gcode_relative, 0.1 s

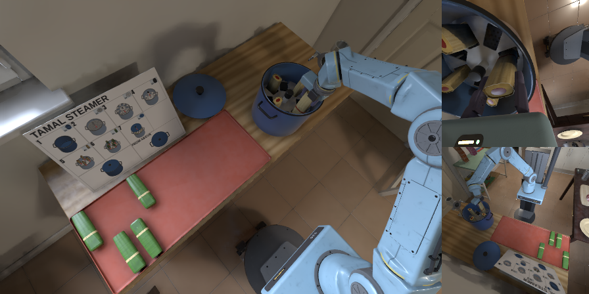R 533 -341 1033, -4 -12 -99, -99 12 2, 42. Base. Camera 457 237 1655, 23 -30 -93, -65 -76 8

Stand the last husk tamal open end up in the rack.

G91 G1 X-0.4 Y-0.5 Z-2.7 A0.0 B0.0 C0.0 S32.6
